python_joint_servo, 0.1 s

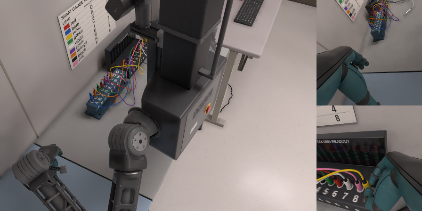R joints 39 67 -39 52 125 -73 -27, 526 -545 84, -17 65 -74, 98 15 -10, 2, tips 18 34 107, 18 57 108, 6 45 63, -10 43 56. L joints -34 42 65 140 101 -101 -33, 254 397 228, 0 0 -100, -64 77 0, 96, tips 15 12 123, 21 -106 124, 4 -106 125, -13 -107 122. Torso joints 382. Base. Camera -290 634 1148, 33 -56 -76, -84 -55 3
right.servo_j([0.676, 1.165, -0.682, 0.900, 2.175, -1.273, -0.467])
right.gripper.move(0.002)
right.move_thumb(0.018, 0.034, 0.107)
right.move_index(0.018, 0.057, 0.108)
right.move_middle(0.006, 0.045, 0.063)
right.move_ring(-0.010, 0.043, 0.056)
left.servo_j([-0.601, 0.727, 1.142, 2.450, 1.761, -1.758, -0.573])
left.gripper.move(0.096)
left.move_thumb(0.015, 0.012, 0.123)
left.move_index(0.021, -0.106, 0.124)
left.move_middle(0.004, -0.106, 0.125)
left.move_ring(-0.013, -0.107, 0.122)
torso.move(0.382)
base.move(0.000, 0.000, 0.000)

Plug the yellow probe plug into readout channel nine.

right.servo_j([0.565, 1.242, -0.641, 0.951, 2.258, -1.234, -0.481])
right.gripper.move(0.000)
right.move_thumb(0.019, 0.042, 0.103)
right.move_index(0.020, 0.049, 0.104)
right.move_ring(-0.010, 0.044, 0.055)
left.servo_j([-0.602, 0.728, 1.141, 2.451, 1.761, -1.758, -0.572])
base.move(0.002, 0.000, 0.033)
